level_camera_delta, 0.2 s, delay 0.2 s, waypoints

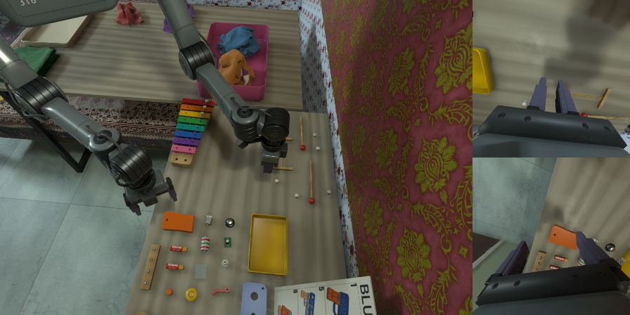R -233 712 315, 0 100 0, 91 0 41, 94. L 100 748 459, 0 100 0, 15 0 99, 22. Base. Camera 1618, 0 84 55, 100 0 0

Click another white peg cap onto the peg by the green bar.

R501499499500500500500 L530516480500500499500 B500500500
